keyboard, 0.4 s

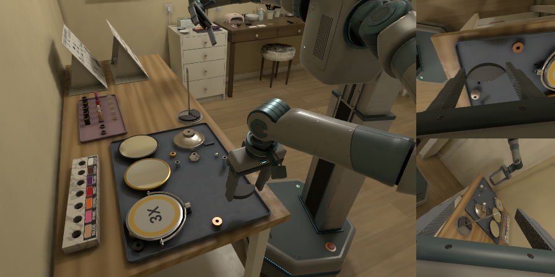R -11 306 1258, 20 33 -92, -57 -72 -39, 128. L 100 526 494, -9 98 19, -91 0 -41, 83. Base. Camera 614, 0 58 81, 100 0 0

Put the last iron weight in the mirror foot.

L> r6 x10
